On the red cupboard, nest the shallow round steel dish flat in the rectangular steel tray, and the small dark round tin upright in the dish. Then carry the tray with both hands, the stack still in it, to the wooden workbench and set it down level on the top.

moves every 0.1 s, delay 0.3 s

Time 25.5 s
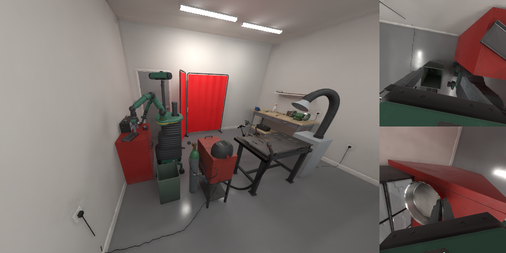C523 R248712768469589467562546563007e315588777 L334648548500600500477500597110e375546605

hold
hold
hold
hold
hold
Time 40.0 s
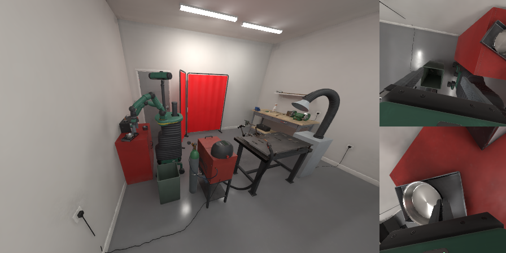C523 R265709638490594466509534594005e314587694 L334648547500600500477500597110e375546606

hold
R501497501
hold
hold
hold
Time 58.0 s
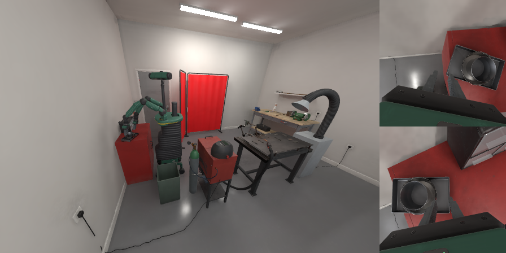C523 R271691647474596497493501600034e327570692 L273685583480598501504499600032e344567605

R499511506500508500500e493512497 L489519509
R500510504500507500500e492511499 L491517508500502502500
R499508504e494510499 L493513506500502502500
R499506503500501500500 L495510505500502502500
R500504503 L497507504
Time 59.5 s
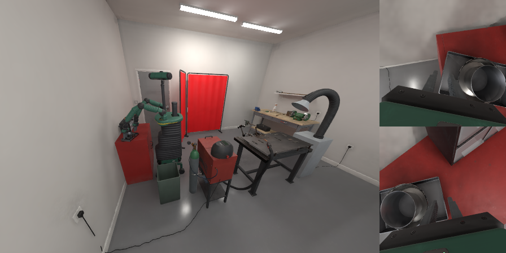C523 R270702652475597503512500599031e323578689 L262701590474597503511500599032e335582604

hold
hold
R500500501 L500500502
R499503501 L500503503
R498506502 L500506502
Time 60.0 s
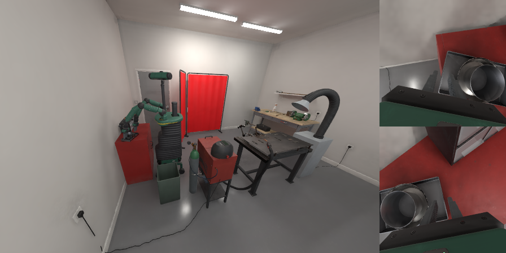C523 R270702652475597503512500599031e323578689 L263701591474597503511500599032e335581605

R498508502 L499508502
R498509502 L498510502
R498509501 L498510503
R498509502 L498509502
R498508502 L498509502
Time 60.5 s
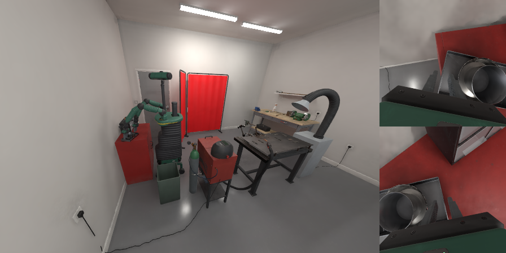C523 R268706652475597503512500599031e322581688 L262705591475597503511500599032e334584605

R498509502 L497509502
R498510502 L498510502
R499510502 L498510501
R499508502 L498509502
R499506501 L499506502
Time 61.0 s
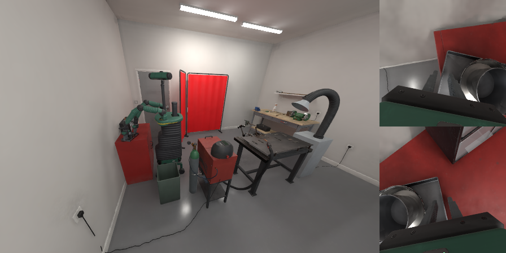C523 R267711652475597503512500599031e320585687 L260711592475597503511500599032e332589605

R500504502 L499503502
L500501502
hold
hold
R500499501500500500469 L501499502499500501468
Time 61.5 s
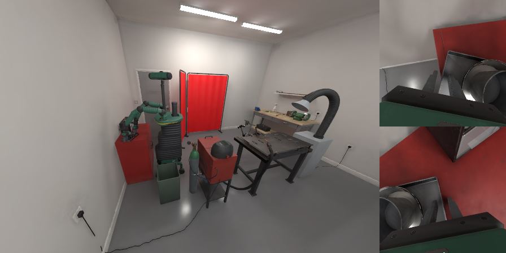C523 R266715653475597503512500599031e319588686 L259715592474597503511500599032e330593605

hold
R501499501 L501499501500500500500
hold
hold
hold
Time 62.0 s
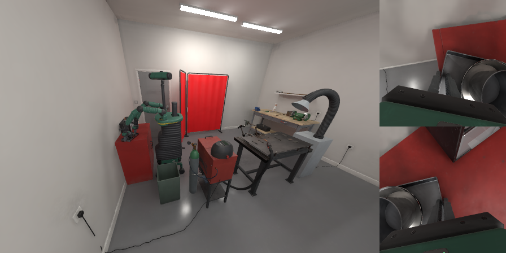C523 R266715653475597503512500599003e319589686 L259715592473596502511501599010e330593605

hold
hold
hold
hold
R500497499 L501497503
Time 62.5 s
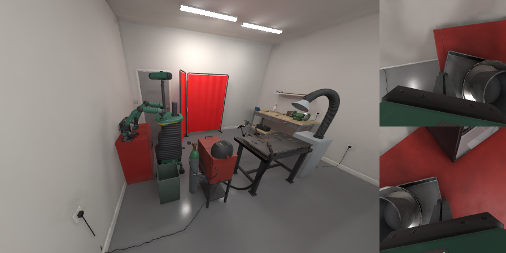C523 R266715653475597503512500599003e319589686 L259715592474596503511500599003e330593605

R500496500 L501495503
R500493500 L501492503
R501490500 L501489503
R502487500 L502487504
R502486500 L503485504
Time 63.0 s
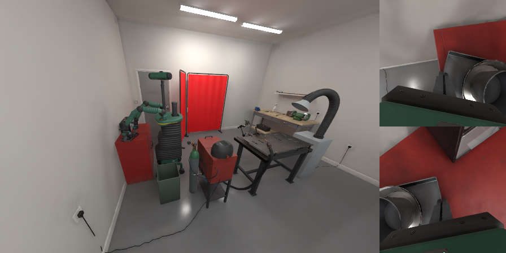C523 R266715653475597503511500599003e319588687 L259715591474597503511500599003e331592605

R502484500 L502484504
R502482500 L502483504
R503481500 L503481504
R504480501 L505479505
R506480502500499501500 L509478506500499500500
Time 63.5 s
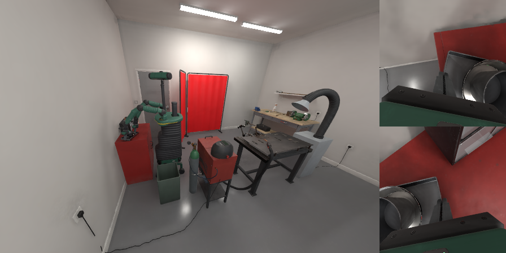C523 R267710653475597503511500599003e320584688 L259710592474597503511500599003e332589605

R506480503500498501500 L512478508500498500500
R507482504500498500500 L515480509500498500500
R508484506500497500500 L516483511500497500500
R509487509500497500500 L517486514501497500500
R510489511500497501500 L517488516501497500500
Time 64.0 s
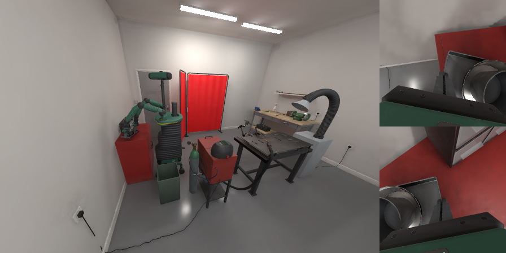C523 R269702655475597502509500600003e322577690 L263701593473596501508501600003e335580607

R510492511500497501500 L517491516501497500500
R509493510500497500500 L516493516501497499500
R508494511500497500500 L515494517501497499500
R507494512500497501500 L514494519501497499500
R506494513500497501500 L514495519500497500500
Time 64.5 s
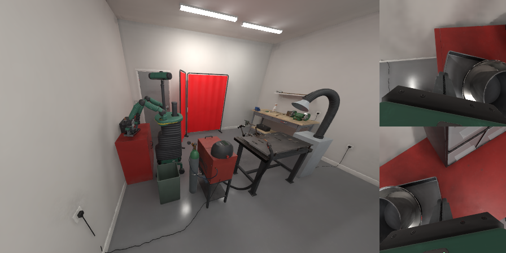C523 R273698660475597500502501600003e325570694 L271697598473596500502501600003e338571611

R506494513500497501500 L513495519501497500500
R505494514500497501500 L512495519501497500500
R504495515500497501500 L511496521500497499500
R502496515500496500500 L510495521500496499500
R501496515500496501500 L509495521500496499500
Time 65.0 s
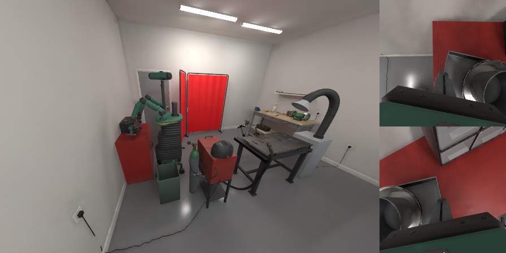C523 R276696668475597499496500600003e326565697 L278696606473596498496500600003e340566616

R501496515500496501500 L509496522500497500500
R500496515500497501500 L509496522500497500500
R499496515500497501500 L508496521501497500500
R499496515500497501500 L506496522501497500500
R497496515499497501500 L505496522500497500500
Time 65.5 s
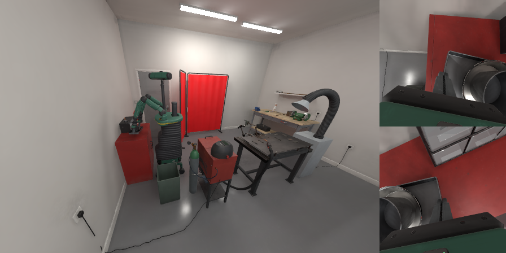C523 R276696676475597497489500599003e326562702 L283696615474596496489501599003e340562624

R495496515499497500500 L504496522500497500500
R494497514500497501500 L503496521500497500500
R496497512500497501500 L502497519500498500500
R497497510 L502496517501498500500
R497496508500498501500 L502496514501498500500
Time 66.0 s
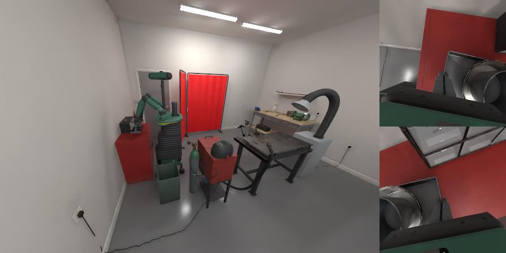C523 R274696685476597495483500598003e324561708 L285695624474596495482501598003e340561634

R497496506 L501496512
R498497504500499501500 L501496511500499500500
R498497503 L501496509
R499497501 L500496507501500500500
R500497499500500501500 L500496505501500500500
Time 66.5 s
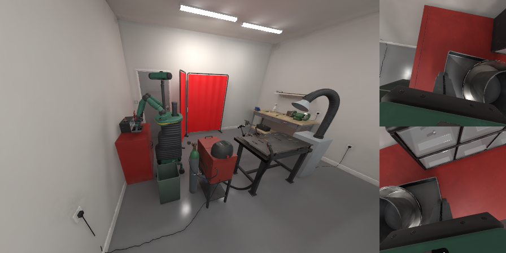C523 R272696691476597494478500598003e321561714 L285695631474596493478501597003e340561642

hold
hold
hold
B499500500
B496499500
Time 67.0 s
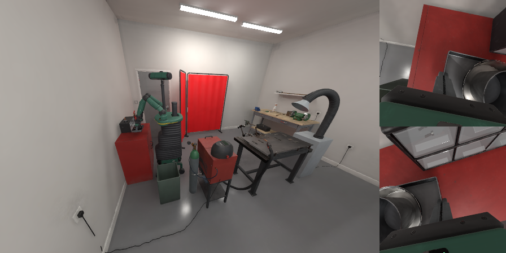C523 R271696692476597494478501597003e321561715 L285695632475596493477501597003e340561643

B491498500
B486497500
B482496500
B477495500
B473494500
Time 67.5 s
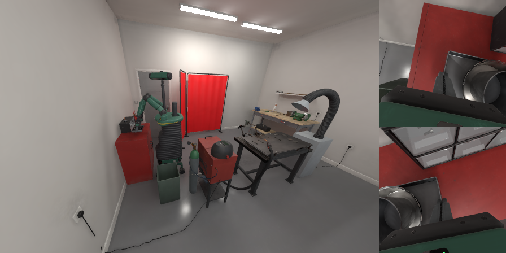C523 R273697693476597494478500597003e323561716 L287696633475597493477501597003e342561644

B468494500
B464493500
B460492500
B456491500
B453490500
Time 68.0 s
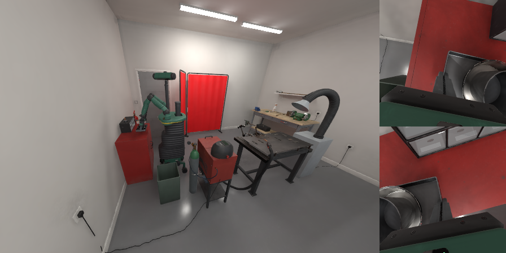C523 R287696700476597494478500597003e335561722 L301696639475597493477501597003e355561650

B449489500
B446489500
B443488500
B440488500
L502496504 B437487500
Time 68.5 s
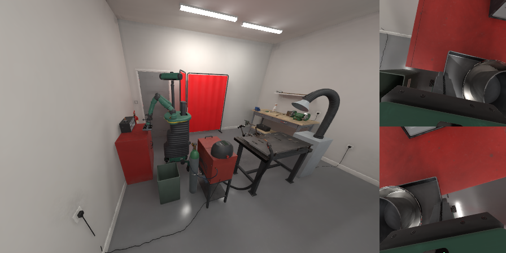C523 R311696711476597494478500597003e358561733 L325696650475596493477501597003e378561661

B435487500
B434486500
B432486500
B430485500
B429485500
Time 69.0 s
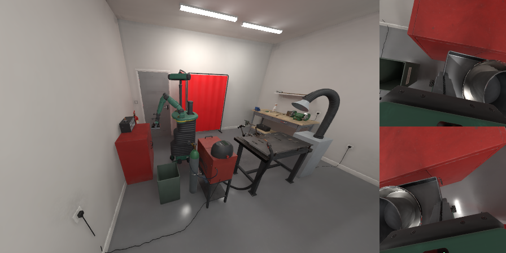C523 R343696726476597494478500597003e390561747 L357696665475596493477501597003e409561675

B428485500
B428485500
B428485501
B428485501
B428485500
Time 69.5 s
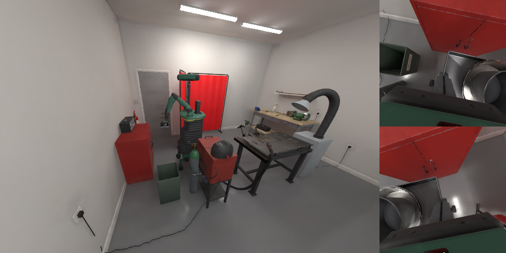C523 R383696744476597494478500597003e433561767 L397695684474596493477501597003e452561695

R501496497 B429486500
B430486500
B431486500
B433486500
B435486500
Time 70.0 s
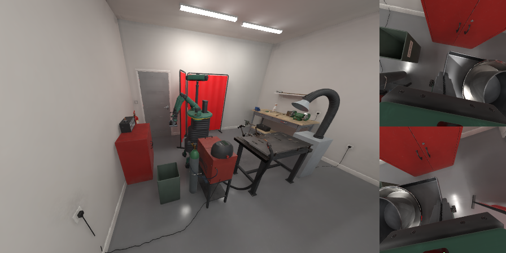C523 R417696759476597494477500597003e462561781 L430695699475596493477501597003e482561709

B437487500
B440488500
B443488500
B445488500
B448489500
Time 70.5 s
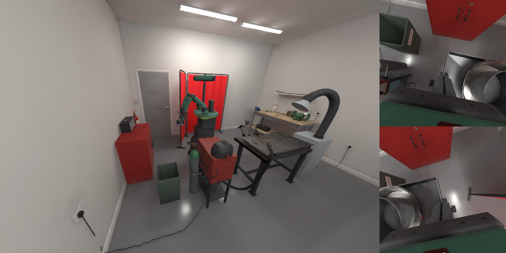C523 R450696775476597494477500597003e496561797 L464695715474596493477501597003e516561724

B452490500
B456491500
B460492500
B464493500
B468494500
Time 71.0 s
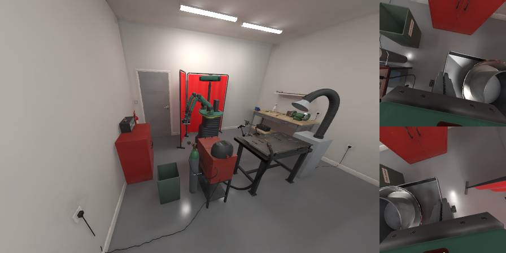C523 R477696788476597494477500597003e524561809 L491695727474596493477501597003e543561737

B472494500
B476495500
B481496500
B485497500
B490498500
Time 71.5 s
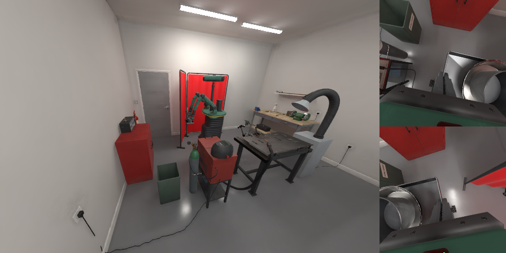C523 R495696796476597494477500597003e544561819 L509695735474596493477501597003e564561746

B495499500
B497498497
B495494490
B489489479
B483483468
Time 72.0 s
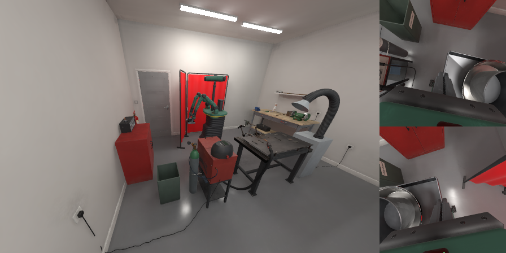C523 R499696798476597494478500597003e548561821 L513695738474596493477501597003e568561748

B477478457
B472473448
B467469440
B464466434
B461464429
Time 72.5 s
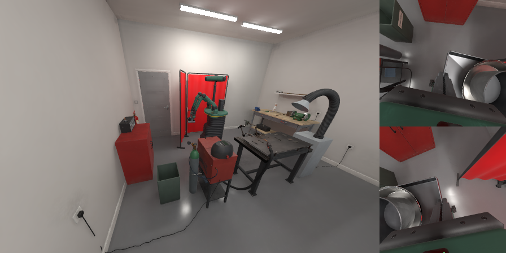C523 R509696827475597498491500600003e561561844 L514696766474597497491500600003e571561770

B458463425
R502496496500500501500 B457462423
B457462423
B458462425
B460464428
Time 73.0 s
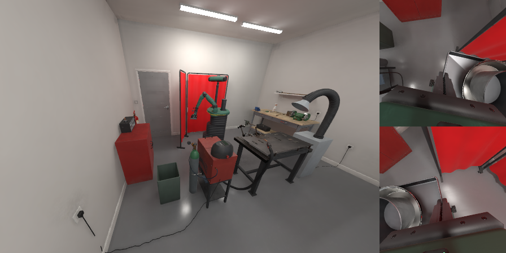C523 R536696877475597503516500599003e587561876 L526696816474597503515501599003e580561802

B464467434
B468470441
B472474449
B477479458
B483484468
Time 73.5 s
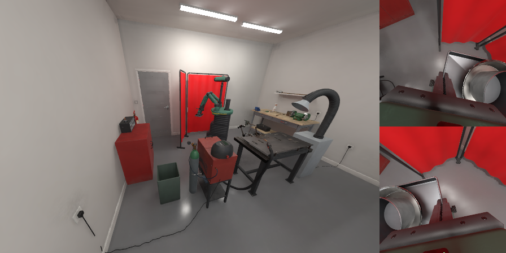C523 R581696923477597510542501591003e630561908 L555695867476597510541501591003e603561838

B489489479
B495494490
B499495494
B500490487
B500482476
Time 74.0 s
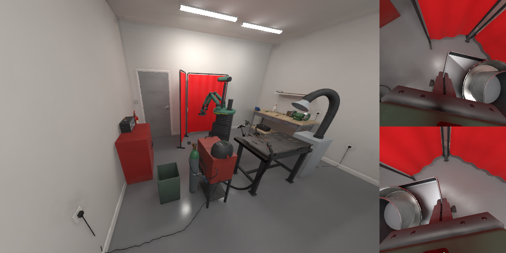C523 R605696939478597513553501585003e655561919 L572695886477596513552501585003e618561854

B499473465
B498465454
R506497505 B497458445
B496453438
B495449432
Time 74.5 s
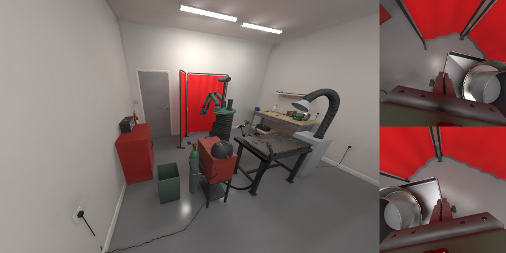C523 R617696952480597516560499580003e666561928 L580696903479597516560500580003e624561866

B495446427
B494444424
B494443423
B494443423
B495445426
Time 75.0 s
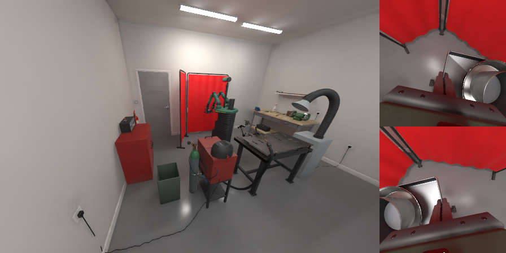C523 R673696994485597520580501559003e714561957 L623696957484597520580501560003e656561911

B495448431
B496453436
B496458444
B497465453
B498472463
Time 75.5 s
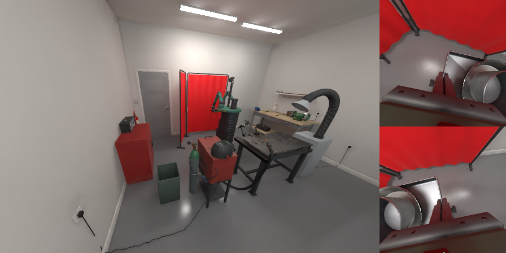C523 R735696999490597523594501535003e764561970 L677695995490597524593501536003e695561941

B499480473
B500489484
B501496493
B504496492
B508490482
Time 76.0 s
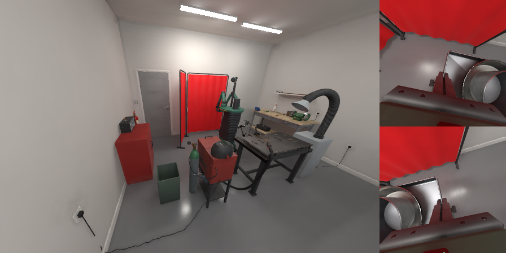C523 R765696999493597524597501523003e787561971 L705695999493597525597501524003e714561951

B513483470
B518477459
B522472450
B525468441
B527464434
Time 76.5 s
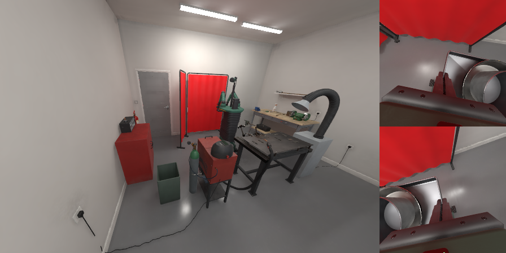C523 R775695999497597525599499516003e795561973 L714696999496597526599500516003e722561958

B529462429
B531460425
B532459423
B531458423
B530459425
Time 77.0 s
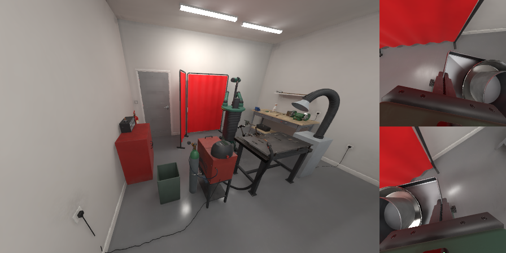C523 R833696999503597525599500488003e838561981 L771696999502597526599501489003e764561987

B530460428
B528463433
B525468440
B521473448
B518477457
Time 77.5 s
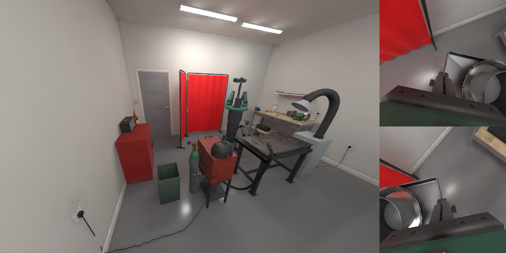C523 R890696999509597523592501461003e879561976 L833696999509597524592501462003e809561999

B514483468
B509489479
B504495490
B504498494
B509498487
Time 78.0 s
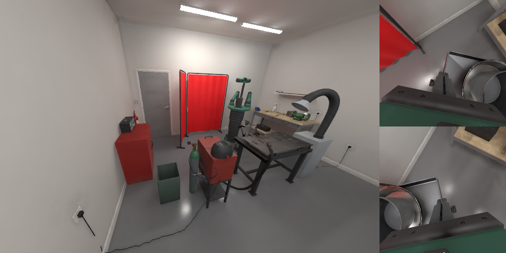C523 R918696999512597522586501448003e898561970 L865695999512597523586501449003e832561999

B516496475
B524494464
B531492454
B537490444
B542489437
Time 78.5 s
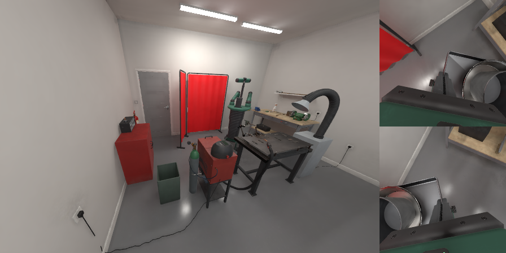C523 R926695999515597521582500443003e904561969 L875695999515596522582500443003e841561999

B546488431
B548487426
B549486424
B550485423
B550486424
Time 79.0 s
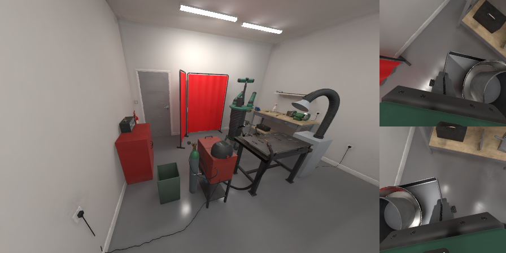C523 R967696999519597516564500423003e934561963 L928696999519597517565501424003e884561999

B547487428
B544488433
B540489439
B535491447
B528492457
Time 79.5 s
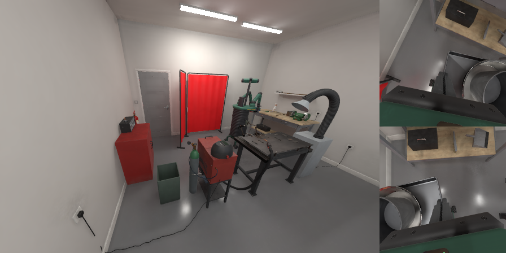C523 R999696983522597511543500410003e956561951 L976696999523597512543501410003e920561999

B521494468
B514497479
B507499490
B505500498
B511500500
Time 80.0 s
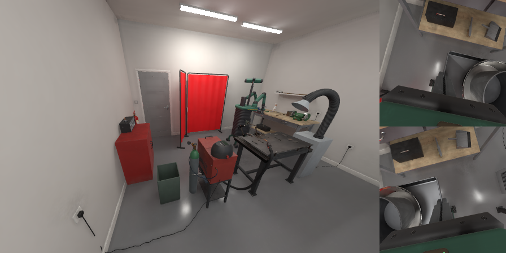C523 R999696962524597507526501404003e972561938 L999696999524597508527501404003e950561999

B520500500
B529500501
B538500501
B546500500
B553500499
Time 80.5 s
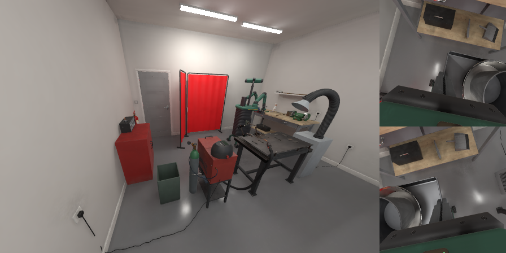C523 R999695964525597507526500403003e981561940 L999695999525596508526501404003e959561999

B559500499
B563500500
B566500500
B568500500
B568500500
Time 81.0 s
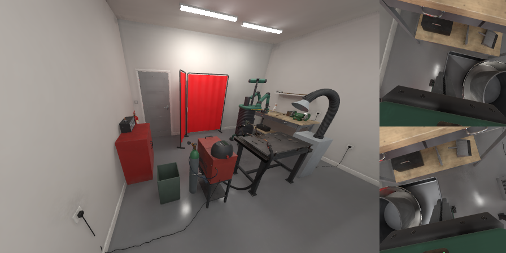C523 R999696972525597507526500403003e999561948 L999695999525597508526501404003e988561999

B567500500
B564500499
B561500499
B556500500
B549500500
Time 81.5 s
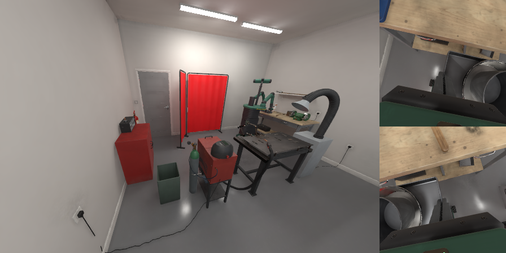C523 R999696981524597507526500403003e999561955 L999696999525597507526501403003e999561999

B542500500
B535500500
B526500500
B516500500
hold
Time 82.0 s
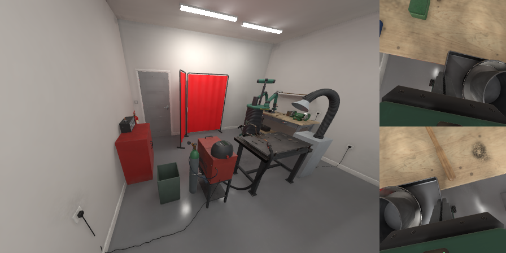C523 R999696988524597507526500403003e999561963 L999696999524597507526501403003e999561999

hold
hold
hold
hold
hold
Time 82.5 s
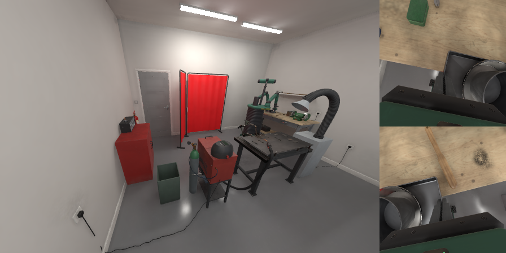C523 R999696989524597507526500403003e999561965 L999695999525597507526501403003e999561999

R500499501500500500500 L501499502500500500500
R500498502 L501498503
R503497504 L502497504
R506496506 L504496506
R508497507 L507497508
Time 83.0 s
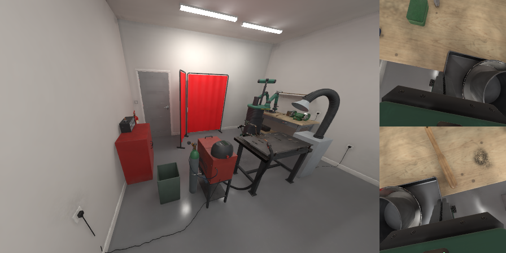C523 R999697989524597507526500403003e999561965 L999696999524597507526501403003e999561999

R509497509 L509497509
R511496510 L511497511
R513495511 L512497511
R513496512 L512497512
R513496512501499499500 L512496512501499499500
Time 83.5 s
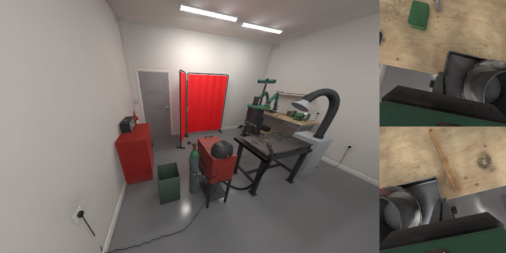C523 R999696993524597507526500403003e999563964 L999696999524597507526501403003e999563999

R513497512 L512496512
R513498511 L512496512
R513499511 L512497511
R513499511 L512497510
R513499511 L512498511
